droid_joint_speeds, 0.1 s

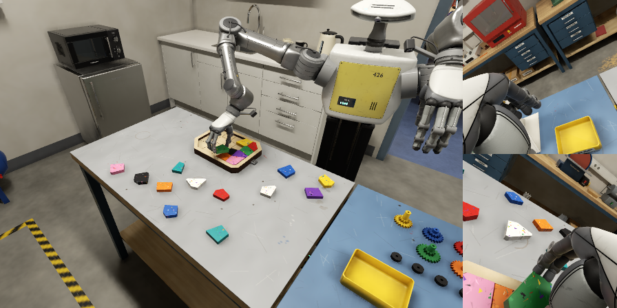R joints 81 110 -103 131 -142 51 -87, 446 -491 923, 11 -4 -99, 87 -47 11, 54, tips 13 16 134, 26 86 136, 7 86 135, -11 46 60. L joints 103 61 -68 119 80 -89 80, 615 117 1240, 0 0 -100, -100 0 0, 104, tips 9 10 133, 25 -112 135, 7 -113 135, -11 -113 131. Torso joints 705. Base. Camera 1261 -59 1543, -74 -34 -58, -42 91 0

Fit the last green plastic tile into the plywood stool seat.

[-0.20, 0.27, -0.07, -0.17, -0.06, -0.83, -0.64, 0.62, 0.000, 0.000, 0.000, 0.000, 0.000, 0.000, 0.000, 0.000, 0.000, 0.000, 0.000, 0.000, 0.00, -0.01, 0.00, -0.01, 0.00, 0.00, -0.01, 0.00, 0.000, 0.000, 0.000, 0.000, 0.000, 0.000, 0.000, 0.000, 0.000, 0.000, 0.000, 0.000, 0.000, 0.000, 0.000, 0.00]
